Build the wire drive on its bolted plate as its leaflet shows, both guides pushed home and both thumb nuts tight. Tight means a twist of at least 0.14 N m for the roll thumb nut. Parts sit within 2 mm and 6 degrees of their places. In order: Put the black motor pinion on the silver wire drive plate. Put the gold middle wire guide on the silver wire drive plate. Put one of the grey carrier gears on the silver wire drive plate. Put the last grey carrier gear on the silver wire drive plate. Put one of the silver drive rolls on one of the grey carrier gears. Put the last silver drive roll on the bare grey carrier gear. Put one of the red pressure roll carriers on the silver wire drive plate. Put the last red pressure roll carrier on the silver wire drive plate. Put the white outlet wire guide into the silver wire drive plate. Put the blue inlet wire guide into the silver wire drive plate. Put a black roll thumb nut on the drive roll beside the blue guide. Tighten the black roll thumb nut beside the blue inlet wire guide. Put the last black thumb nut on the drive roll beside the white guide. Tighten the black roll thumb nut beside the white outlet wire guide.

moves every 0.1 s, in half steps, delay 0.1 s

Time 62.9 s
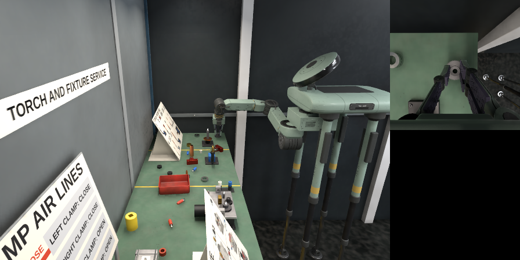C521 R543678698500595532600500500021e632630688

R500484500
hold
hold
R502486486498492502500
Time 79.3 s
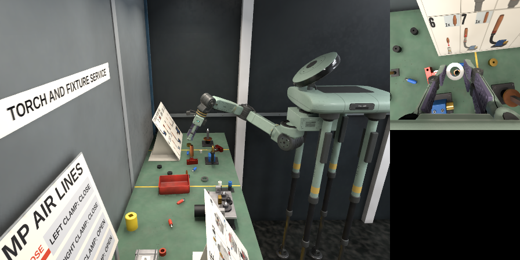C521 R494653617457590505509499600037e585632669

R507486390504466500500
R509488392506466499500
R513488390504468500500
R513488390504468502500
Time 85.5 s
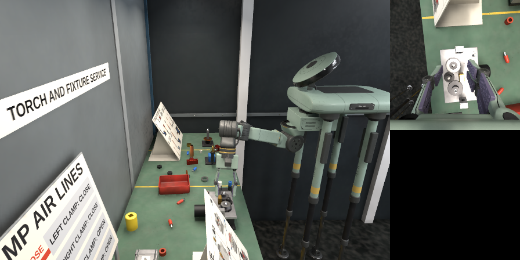C521 R530651472492594468401496513057e560627571

R475496610491554509500e476490620
R477506609490554503500
R477510611490554499500
R479514609489552495500
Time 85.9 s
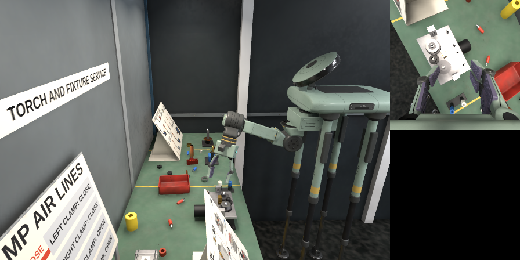C521 R525649494472591470414490551066e556624596

R477518609491552491500
R477520609492552487500
R479522609492552487500
R478526607494552487500
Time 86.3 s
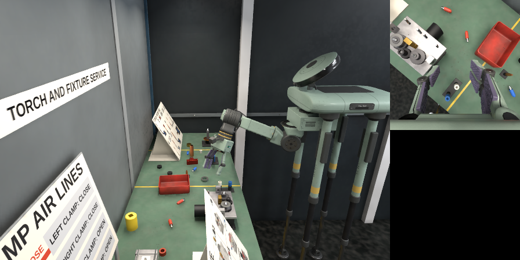C521 R520652517465591475440499580066e557625617

R478532607498554486500
R480540603503554488500e514512555
R484552582507550489500
R489562560511544493500
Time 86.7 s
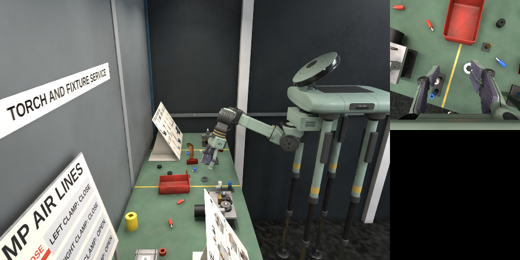C521 R516659541466593487477505597066e560627632

R494560535509530495500
R497546512504514498500
R500526502502504500500
hold
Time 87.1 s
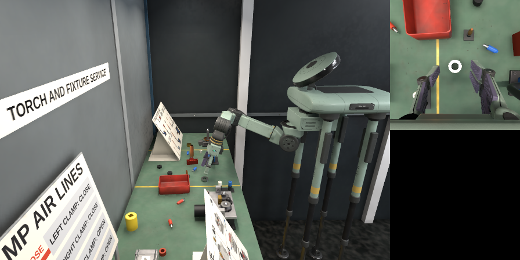C521 R515671549468595499500501600066e560629635

hold
hold
hold
R494512499500500500491
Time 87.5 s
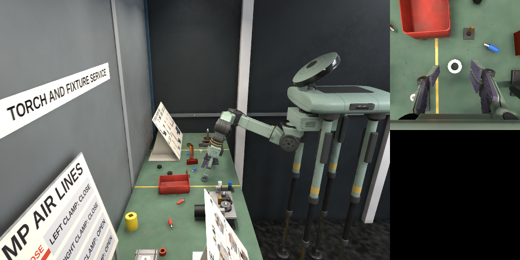C521 R515672549468595500500500600066e560629634

R490526499
R492536499
R496536498
R498530498
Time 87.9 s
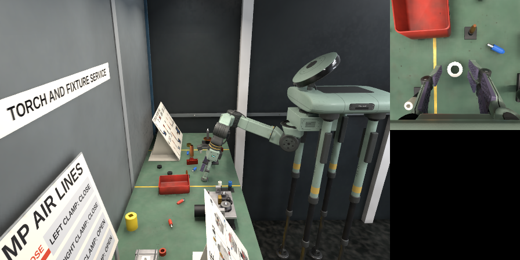C521 R513678549468595500500500600057e559632634

R498524500500500502470
R500514500
R500506500500500500500
R500502500
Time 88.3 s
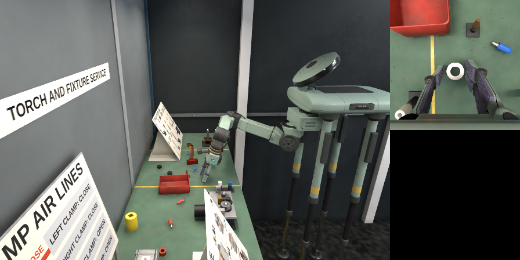C521 R513682549467594500500500600043e559634635

hold
hold
hold
hold
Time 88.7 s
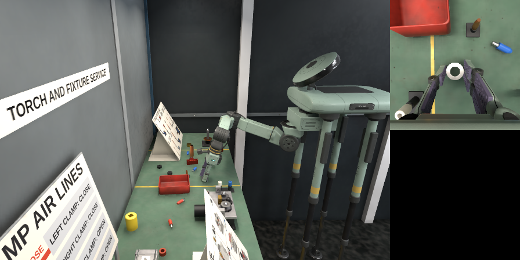C521 R513682549467594500500500600037e559634635

R500500500
R500488500
R500476500
R500470500
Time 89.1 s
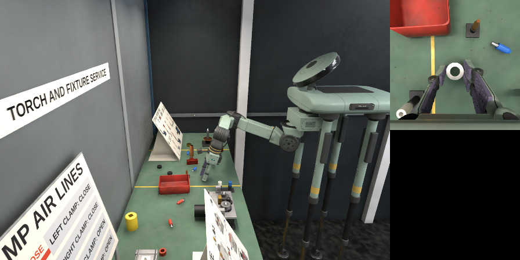C521 R513680549467595500500500600037e559634635

R500472500
R500484500
R500494500
hold
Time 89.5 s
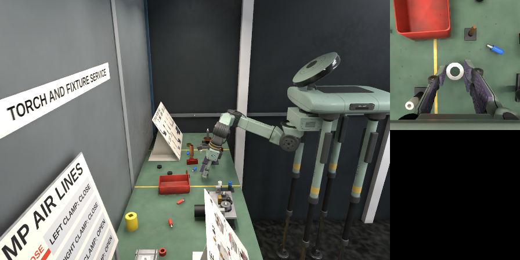C521 R513676549467595500500500600037e559631634

hold
R505482487496488500500
R509464473492476503500
R514452450491464505500
R518448429493454509500
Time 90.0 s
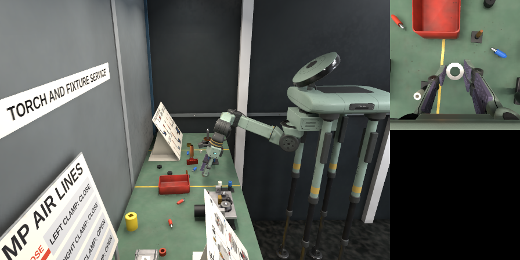C521 R514671545466594493488503599037e560631634

R522450415497450510500
R525452408501448512500
R529452402503448512500
R529456402507448511500e487486427
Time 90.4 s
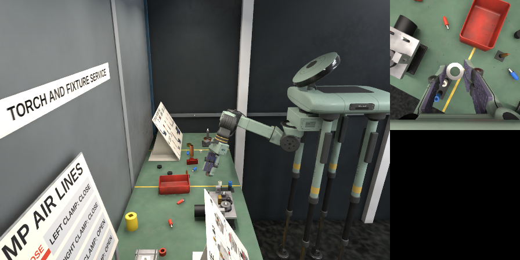C521 R519660526465591479451502587037e558628626

R527460404509450509500e488488417
R529462402511448505500
R530466398510446499500
R531474400509446495500
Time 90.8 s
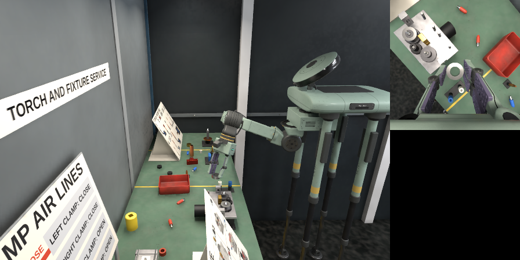C521 R525651504471592473422493562037e555625608

R528494412505450489500
R522516431503458488500
R511530458499470492500
R504534485498482496500
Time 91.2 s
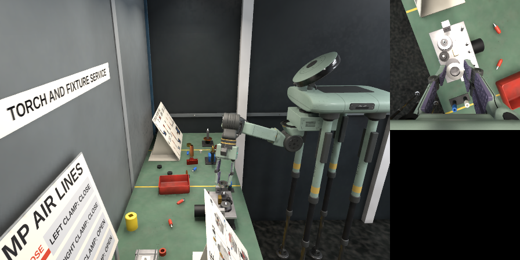C521 R531652487489595470405498531037e556626588

R502530500
R500524502
R500514500
R500506500
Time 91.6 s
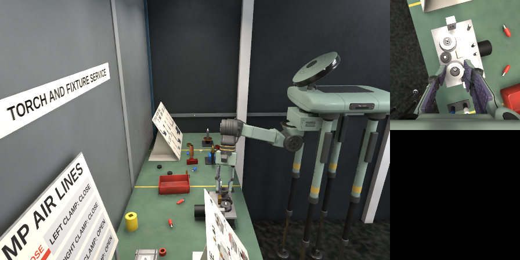C521 R531658486491594468403500526037e554630589

hold
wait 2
R500502498
R500506496
R500512498
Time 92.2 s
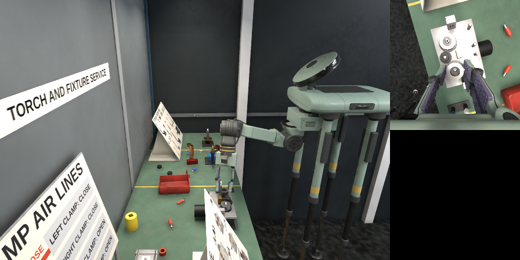C521 R531658486491594468403500526037e554631589

R500516500
R500512500500500498500
hold
hold
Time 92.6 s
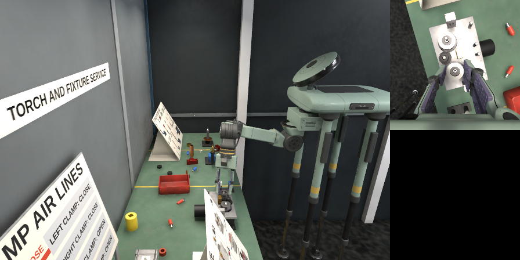C521 R531661486491594468403500526037e554632589

hold
R500506500
R500514500
hold
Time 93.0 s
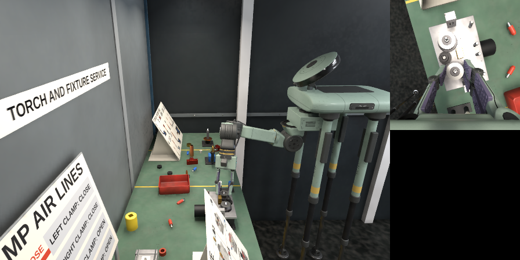C521 R531662485492594468403500526037e554633589

hold
R500506500502500500515
R500506500502500500509
hold
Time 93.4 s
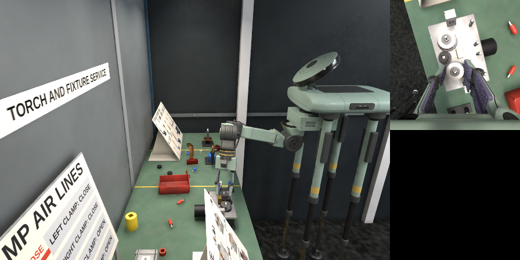C521 R531663486492595469403500526041e554633589

hold
hold
hold
R500476500
R501454506500502502500
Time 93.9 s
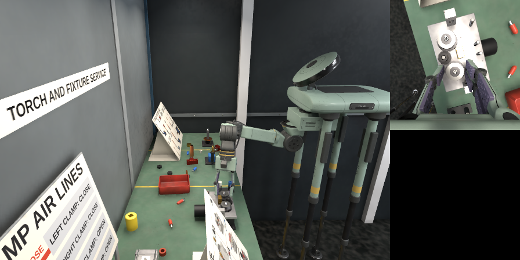C521 R531663485492595469403500526046e554633589

R509448527501516506505
R516458554501532508500
R524468582497544508500e504472582
R528480601495550507500e504482600
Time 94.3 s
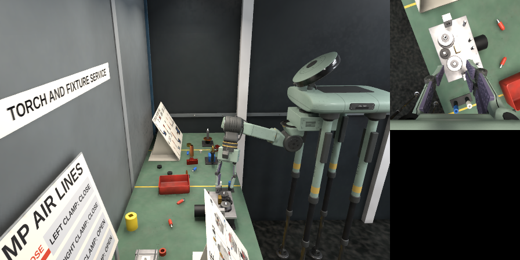C521 R533653491485594470407497537050e555626593

R527492610492550501497e508486604
R525496612492550497500
R523500610491550495500
R519502611493550493500
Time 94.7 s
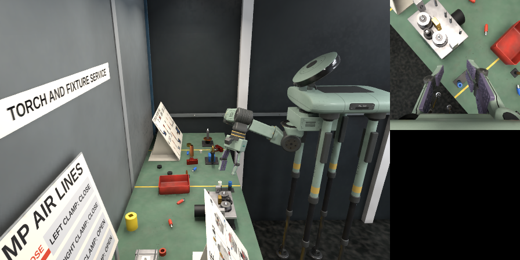C521 R539650514471592473428498569048e557623616

R517504611493548491500
R514506615493550489500
R509506614493550489500e537512590
R507508614493550491500e543516590
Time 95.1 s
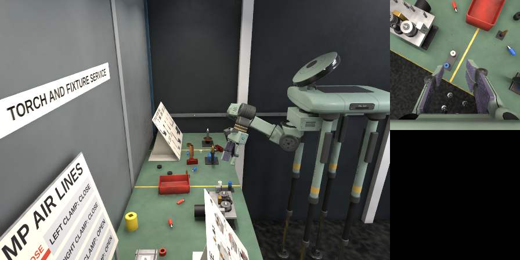C521 R543651538467592478458506590048e564622638

R505510614493550493500e550514587
R503510614493550493500e556514584
R501510615495550493500e559512578
R500510617497552492500e563512573
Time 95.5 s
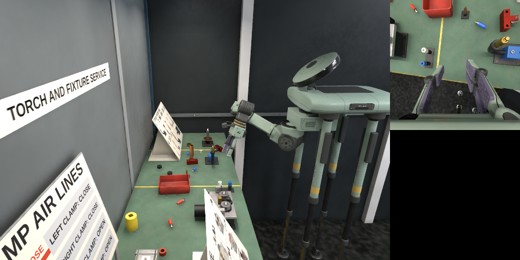C521 R544653562465592485494514599048e575626657

R499510613497552494500
R497512613499552494500
R497512613503552494500e584472549
R497512609509550493500e583458537
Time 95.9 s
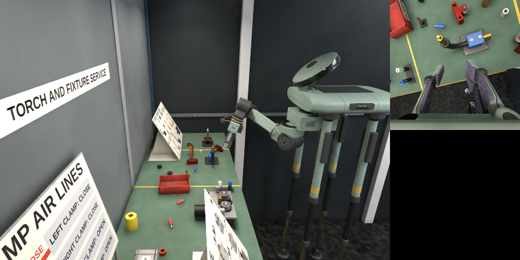C521 R544655587465594496532516593048e590628672

R497512609515552492500
R496514605519550492500
R495518609522552497500
R495522609522552501500
